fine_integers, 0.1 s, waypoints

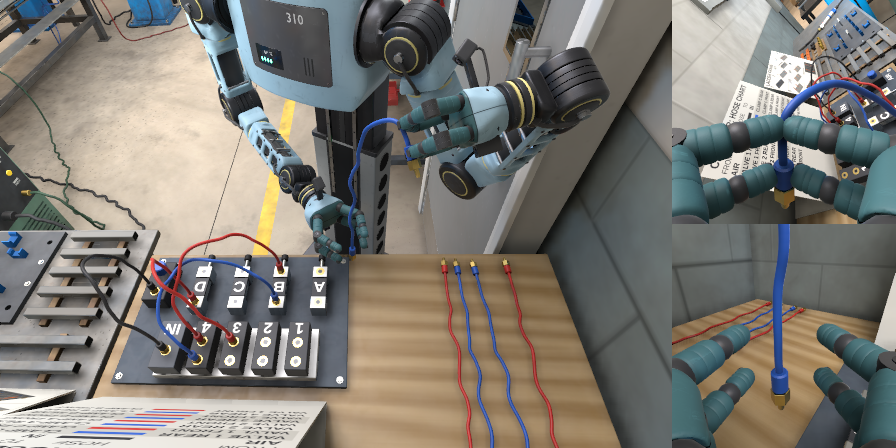R 282 230 974, 44 90 -3, 90 -44 0, 45, tips 18 -31 131, 19 31 131, -19 31 131, -19 -31 131. L 311 324 1282, 68 -71 -18, -59 -37 -72, 0, tips 19 7 107, 19 -7 108, -19 -11 108, -19 12 107. Base. Camera 670 483 1591, -52 -38 -77, -53 84 -6
28206,23040,97385,-15657,-9802,-15177,4546,1827,-3107,13145,1857,3059,13109,-1857,3092,13119,-1857,-3100,13122,31112,32401,128208,-16512,17560,-20095,0,1855,650,10705,1857,-705,10804,-1857,-1119,10760,-1857,1170,10750,0,0,0

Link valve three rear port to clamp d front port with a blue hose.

28004,23028,97219,-15651,-9803,-15183,3434,1827,-2519,13145,1857,2564,13109,-1857,2597,13119,-1857,-2605,13121,31110,32429,128231,-16515,17556,-20101,0,1854,97,10245,1857,163,9931,-1857,-27,10015,-1857,190,9986,-4,-2,-2
